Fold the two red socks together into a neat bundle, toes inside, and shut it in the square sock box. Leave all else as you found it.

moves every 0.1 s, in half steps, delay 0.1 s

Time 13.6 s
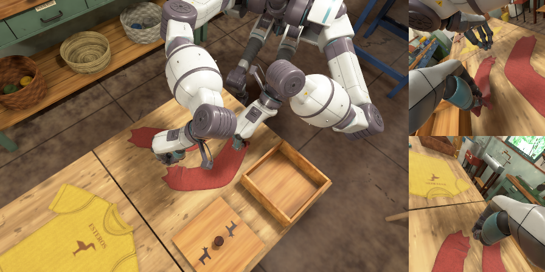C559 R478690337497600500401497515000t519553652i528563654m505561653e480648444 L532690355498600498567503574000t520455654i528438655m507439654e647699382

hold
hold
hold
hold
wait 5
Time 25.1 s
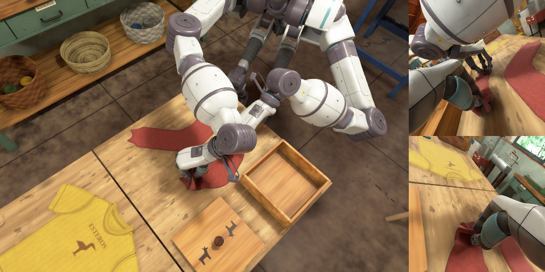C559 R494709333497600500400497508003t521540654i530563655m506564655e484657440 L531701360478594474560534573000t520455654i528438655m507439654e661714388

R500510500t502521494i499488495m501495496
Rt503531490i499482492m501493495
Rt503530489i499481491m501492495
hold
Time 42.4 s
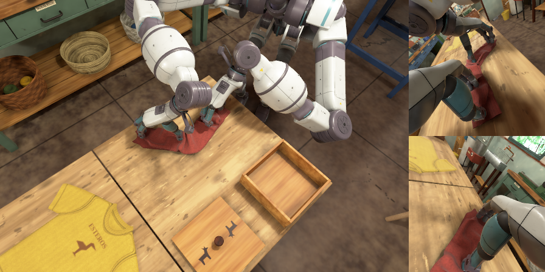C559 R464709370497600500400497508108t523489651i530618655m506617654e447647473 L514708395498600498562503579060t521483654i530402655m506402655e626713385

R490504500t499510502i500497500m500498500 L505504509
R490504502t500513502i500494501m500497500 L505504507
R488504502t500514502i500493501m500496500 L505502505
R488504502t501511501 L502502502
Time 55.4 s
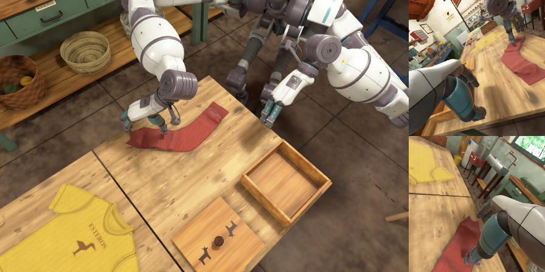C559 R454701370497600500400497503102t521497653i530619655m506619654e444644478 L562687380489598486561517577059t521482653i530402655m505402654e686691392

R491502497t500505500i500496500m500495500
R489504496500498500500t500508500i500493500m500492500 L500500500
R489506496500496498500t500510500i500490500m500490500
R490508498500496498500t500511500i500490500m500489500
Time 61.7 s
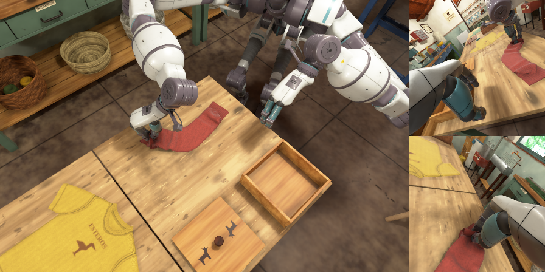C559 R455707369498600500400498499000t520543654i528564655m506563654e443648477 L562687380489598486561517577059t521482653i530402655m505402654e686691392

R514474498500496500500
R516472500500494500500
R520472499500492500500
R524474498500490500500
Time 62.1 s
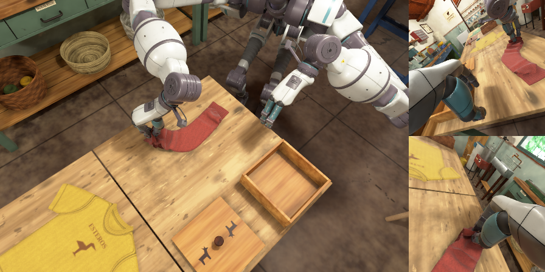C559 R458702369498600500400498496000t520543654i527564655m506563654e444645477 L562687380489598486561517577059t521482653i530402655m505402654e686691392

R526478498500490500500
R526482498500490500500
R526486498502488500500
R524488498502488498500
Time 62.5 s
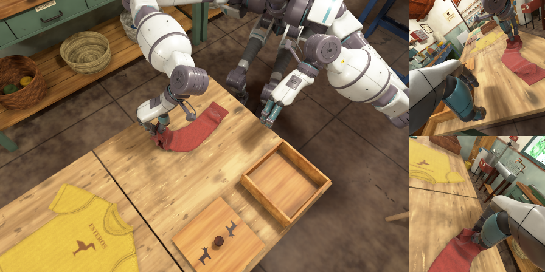C559 R464697368497600500401497488000t520543654i527564655m506563654e445643477 L562687380489598486561517577059t521482653i530402655m505402654e686691392

R524492500500488498500
R522494501500488500500
R520496501500490500500
R520496499500490500500
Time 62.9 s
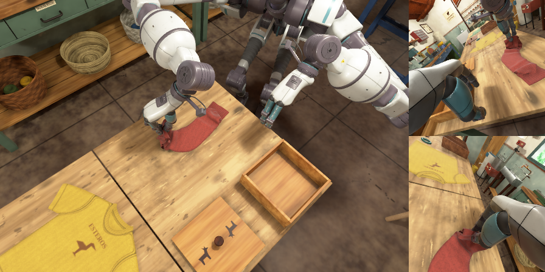C559 R469695368498600500402498479000t521543654i527564655m506562654e445642477 L562687380489598486561517577059t521482653i530402655m506402654e686691392

R518498499500490500500
R514498500500492498500
hold
R502500500
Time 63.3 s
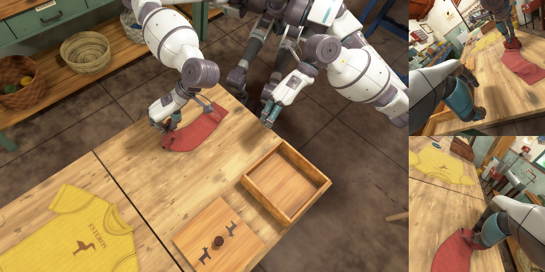C559 R472695368498600500404498473000t521543654i527564655m506562654e445642477 L562687380489598486561517577059t521482653i530402655m505402654e686691392

hold
hold
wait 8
R500500500500500502500
hold
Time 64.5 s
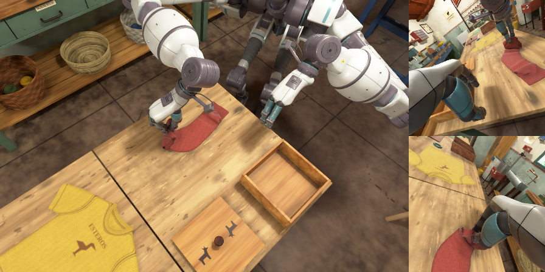C559 R472695368498600500404498473000t521543654i527564655m506562654e445642477 L562687380489598486561517577059t521482653i530402655m505402654e686691392

hold
hold
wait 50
R505500503498496502500
R511500504497494507500
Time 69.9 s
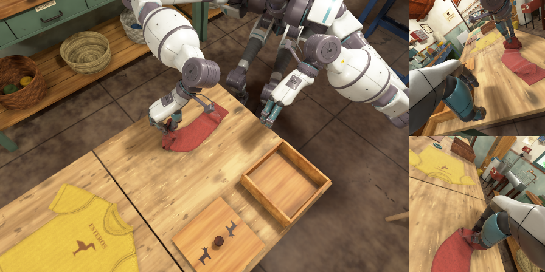C559 R473695368497600500404497472000t521543654i527564655m506562654e445641478 L562687380489598486561517577059t521482653i530402655m506402654e686691392

R515500506495492509500
R517500506496490511500
R517502507496490513500
R519502507496490513500
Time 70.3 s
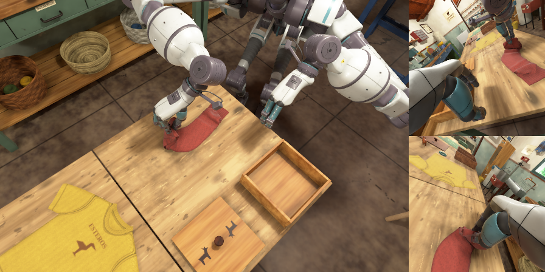C559 R476695369489599496407488466000t521543654i527564655m506562654e445640478 L562687380489598486561517577059t521482653i530402655m506402654e686691392

R521504507494490515500
R521504507494490515500
R522508509494490515500
R520510509494492515500
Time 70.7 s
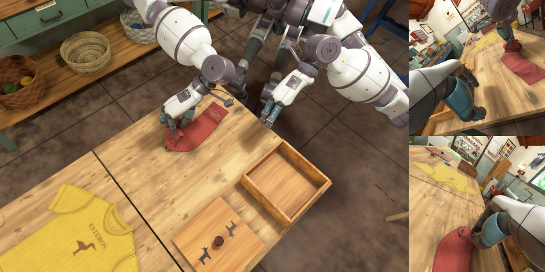C559 R480696371479597490412476460000t521543654i527564655m506562654e445639478 L562687380489598486561517577059t521482653i530402655m505402654e686691392

R520512509492492515500
R519514507492492515500e509488495
R517516507492494515500e509492493
R515514508494496513500
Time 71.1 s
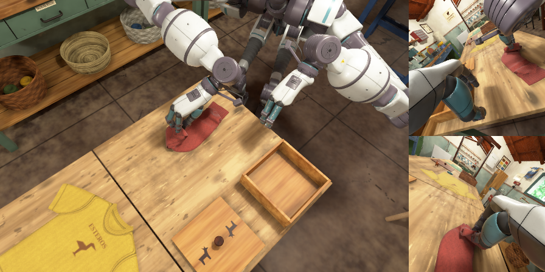C559 R483699372468593483417464457000t521543654i527564655m506562654e447637477 L562687380489598486561517577059t521482653i530402655m505402654e686691392

R511514508496496511500 L500500500
R509512505495498509500
R507508503
hold
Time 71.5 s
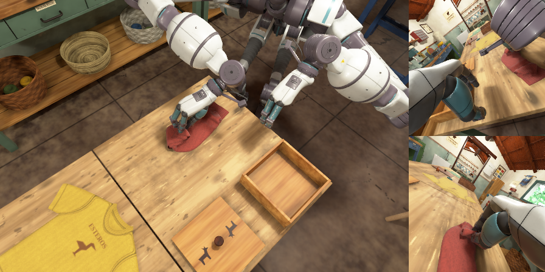C559 R485701373463591479421457457000t521543654i527564655m506562654e448638476 L562687380489598486561517577059t521482653i530402655m505402654e686691392

hold
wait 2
R500500500500498502500
hold
R500500500500500500500
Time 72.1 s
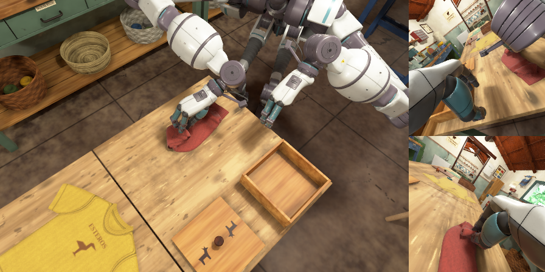C559 R485701373462590479421457456000t521543654i527564655m506562654e448638476 L562687380489598486561517577059t521482653i530402655m505402654e686691392

hold
hold
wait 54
R506502499498504502500
R512502498498508502500
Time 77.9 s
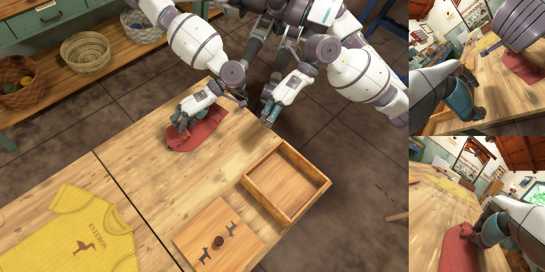C559 R486701373462590480421457457000t521543654i527564655m506562654e448638475 L562687380489598486561517577059t521482653i530402655m505402654e686691392

R518504497498510502500
R519504495499512504500
R521504495499512504500
R522502497499512504500
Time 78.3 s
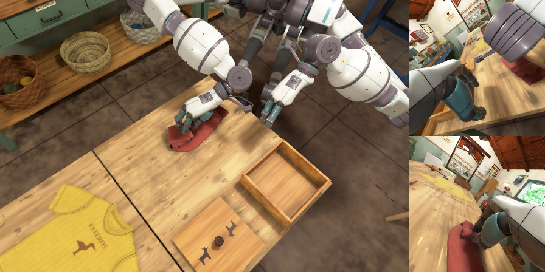C559 R490702373458589482418455464000t521543654i527564655m506562654e453638469 L562687380489598486561517577059t521482653i530402655m505402654e686691392

R518502497499510504500
R516502498501508504500
hold
hold
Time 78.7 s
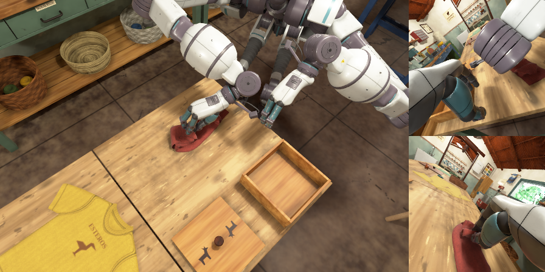C559 R493702372455588484417453469000t521543654i527564655m506562654e457639464 L562687380489598486561517577059t521482653i530402655m505402654e686691392

R500502500
hold
hold
hold
R504498501i501479491
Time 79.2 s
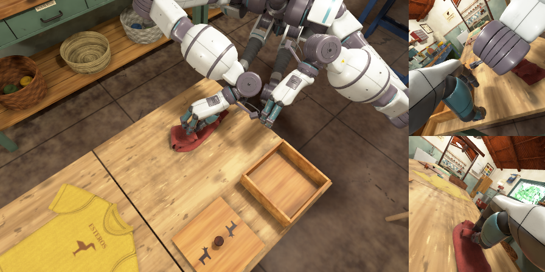C559 R493702372455588484417453469000t521543654i527564655m506562654e458639464 L562687380489598486561517577059t521482653i530402655m505402654e686691392

R509496503t503519493i502489495m500500498
R510496502t501503498i502507500m500511500
R511498504t500492500i500510499m500516501
R509498505t499488500i499517500m500515500
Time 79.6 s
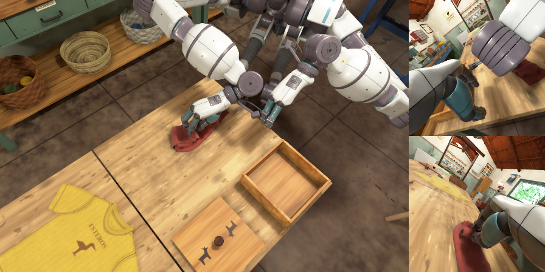C559 R494702373455588484417453469003t522545653i530568655m506569654e458639464 L562687380489598486561517577059t521482653i530402655m505402654e686691392

R509498505t499487501i499515499m500511501
R509498505t500495500i500508500m500504500
R510500502i500501499
R508500501500500500500t500502500i500498500
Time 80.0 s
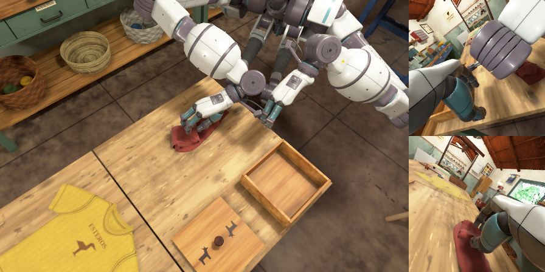C559 R496701374455588484417453470029t521533653i530583655m506582655e459639463 L562686380489598486561518577059t521482653i529403655m506402654e686691393

hold
Rt500501500 Li501498499
hold
R506498501 Li501497499
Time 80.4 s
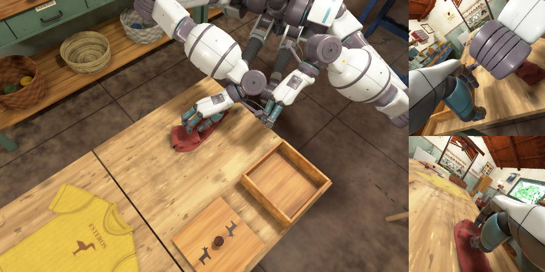C559 R496702374456589485417454470026t521535653i530581654m506582655e459639463 L562687380488598486561518577058t521482653i529404654m505402654e686691393

R517494506e517476495 Li501496500
R529490508499496504500e529458494
R540486512499492504500e526460496
R545482515497488505500 Li503494500
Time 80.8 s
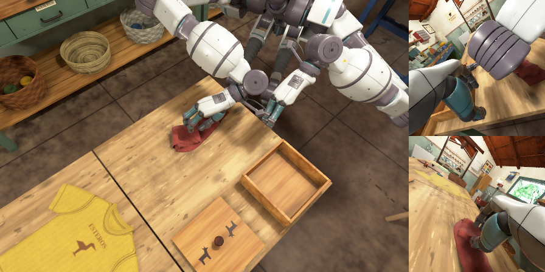C559 R500701375458590486415456471026t521535653i530581654m506582654e462634463 L563686380487598486560520578057t521482653i528407654m505402654e688691394

R541482520499484506500 Li504491500
R542482522499476508500 Li504490500
R540482522499470508500 Li504489500
R538482523499464508500 Li503490500
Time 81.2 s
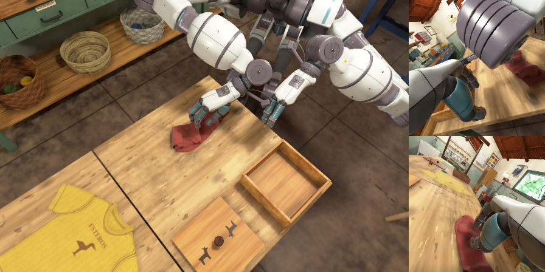C559 R505697379470594487412467466026t521535653i530581654m506581654e459633466 L563687380484597484560522577060t521482653i531401654m505402654e689692395

R530486526498462510500
R522492527500466510500e478498526
R512494525503474504500 Li498504500
R507496521505480495500 Li497506500
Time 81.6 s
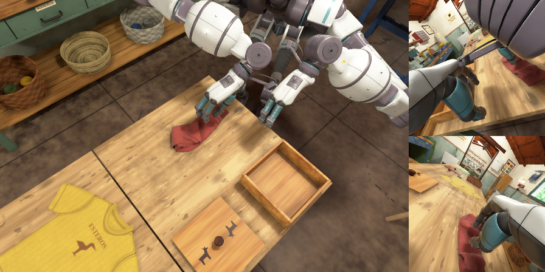C559 R510695384474595483421469447026t521535653i530581654m506581654e453632473 L562687380488598486561518577062t521482653i532396654m505402654e686691393

R507494521507482493500
R505492521507484493500 Li499503500
R505494517507486491500
R500498514507488491500
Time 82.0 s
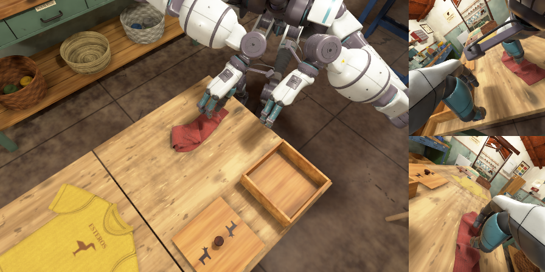C559 R512694389482597485426476437026t521535653i530581654m506581654e448633479 L562687380489598486561518577060t521482653i530401654m505402654e686691392

R500500512505490493500
R500500512505492493500
hold
hold
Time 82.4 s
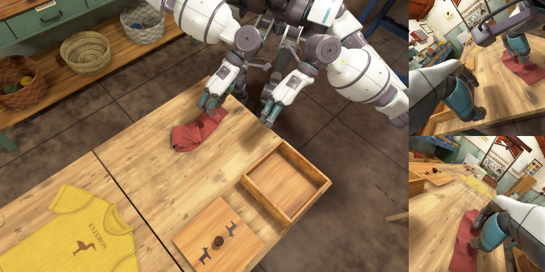C559 R512694391487598487429482432026t521535653i530581654m506581654e445634483 L562687380489598486561517577059t521482653i530402654m505402654e686691392

hold
R501500504502498498500t500498500i500502500m500502500 L508496497
R501502508504494497500t500494500i500506500m500505500 L513492494
R504504512505492495500t500491500i500509500m500509500 L519486493
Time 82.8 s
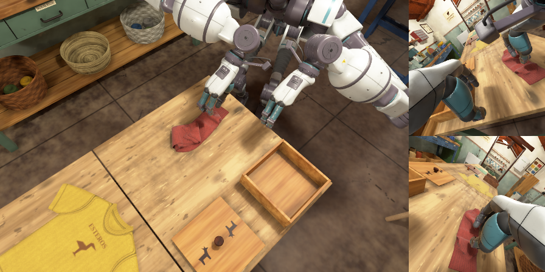C559 R513694392488599488430483430030t521533653i530583654m506583654e444634484 L563686379489598486561517577059t521482653i530402654m505402654e687690393

R504506512505494495500t500492500i500508500m500508500 L523486490
R504508512507492495500 L526486488
R506512511507492493500 L528486486
R504516512507494493500 L528486486
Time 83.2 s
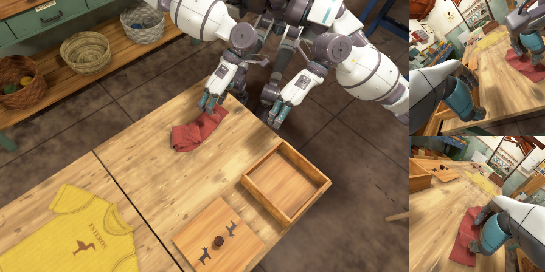C559 R514696395493599493434490426045t521525653i530591654m506591655e441636486 L569683377489598486561517577059t521482653i530402654m505402654e692689396

R502516510505494495500 L530490483
R501518508505494495500 L534494483
R501520506503496495500 L534496485
R501522504504496497500 L532494485e536490523
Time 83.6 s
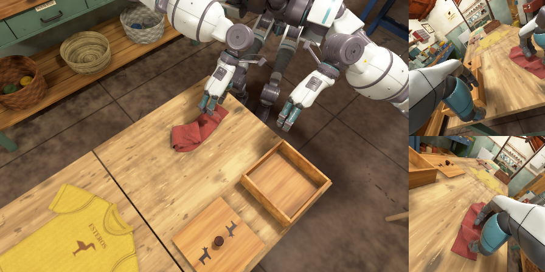C559 R514700397496600496437495423046t521525653i530591654m506591655e439639487 L575681373489598486561518577059t521482653i530402654m505402654e699688400

R501526504504498497500 L530496485
R503526504502498498500 L528496488
R500526502502498498500 L526498488
R500524500 L523498488
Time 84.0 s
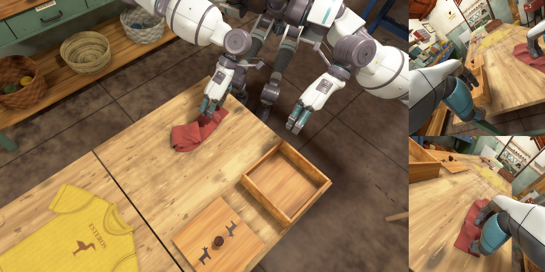C559 R515705397498600498438497422046t521525653i530591654m506591655e438642487 L582680370489598486561517577059t521482653i530402654m505402654e705686404

R500520500 L519500491
hold
R500502500 L504500497
R500500500
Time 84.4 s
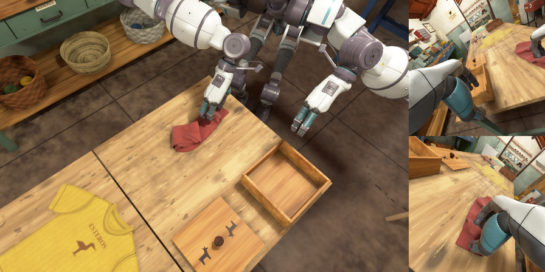C559 R515708397498600498438497421046t521525653i530591654m506591655e438644487 L584680369489598486561517577059t521482653i530402654m505402654e707686406

L500500500
hold
hold
L502500500
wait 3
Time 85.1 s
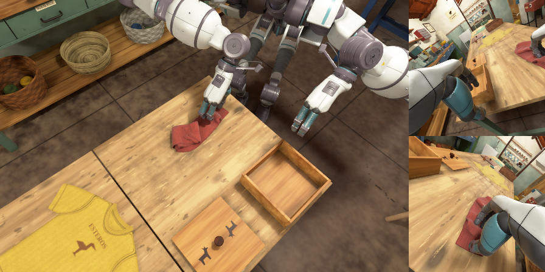C559 R515708397498600498438497421046t521525653i530591654m506591655e438644487 L584680369489598486561517577059t521482653i530402654m505402654e708686406

R500504500
R500510500
R500512500
R500510500
R500508500
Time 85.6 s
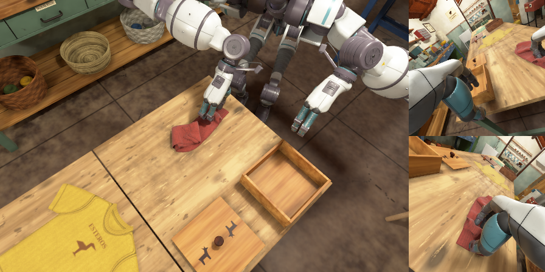C559 R515709397498600498438497422046t521525653i530591654m506591654e438645486 L584680369489598486561517577059t521482653i530402654m505402654e708686406

Rt501500500
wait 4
Rt501503500i500497500m500497500
R497506496t501505500i500496500m500495500
R495506495i500496500
R495506495t500504500i500496500m500495500
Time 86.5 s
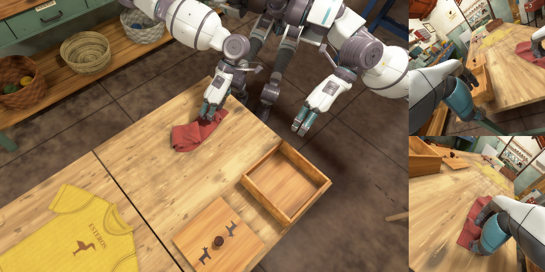C559 R514709397498600498438497421040t521527653i530589654m506588654e438645486 L584680369489598486561517577059t521482653i530402654m505402654e708686406

R495506495t500503500i500496500m500495500
R495506493t500503500i500496500
R495506493t500504500i500496500m500495500
R495508495t500504500i500496500m500496500
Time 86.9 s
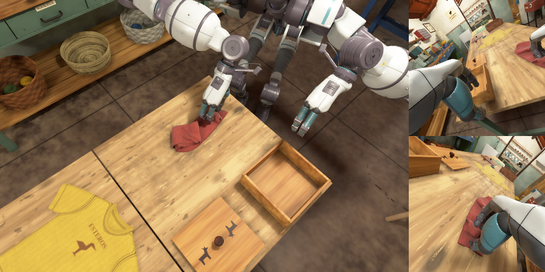C559 R514709396498600498438497421033t521530653i529584654m506583654e438645486 L584680369489598486561517577059t521482653i530402654m505402654e708686406

R495506495t500504500i500496500m500496500
R493506493t500504500i500496500m500496500
R493508493t500505500i500496500m500496500
R495506495t500505500i500497500m500496500
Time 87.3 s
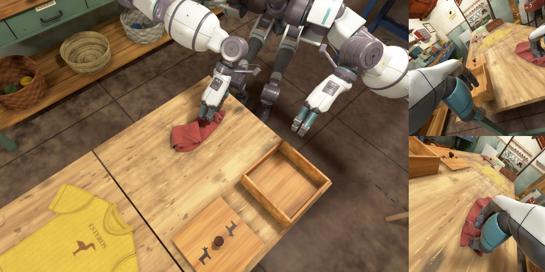C559 R513709395499600498438497421023t521534653i529578654m506577654e438645486 L584680369489598486561517577059t521482653i530402654m505402654e708686406

R495506495t500505500i501497501m500496501
R495508493t500505500i501497501m500496501
R493506493t500505500i500496500m500496500
R493508493t500505500i500495500m500495500
